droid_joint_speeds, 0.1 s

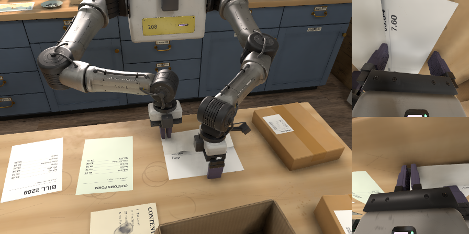R joints 76 28 -85 99 77 -90 70, 515 -87 876, 0 0 -100, -1 100 0, 8. L joints 79 5 -85 52 80 -87 -44, 653 19 873, -1 0 -100, 100 -2 -1, 94. Torso joints 281. Base. Camera 1201 -194 1503, -76 16 -63, 19 98 1

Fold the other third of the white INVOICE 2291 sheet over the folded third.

[0.13, -0.01, 0.06, 0.09, 0.07, -0.16, 0.13, 0.50, -0.01, 0.02, 0.00, 0.04, 0.00, 0.00, 0.02, 0.00, 0.000, 0.000, 0.000, 0.00]
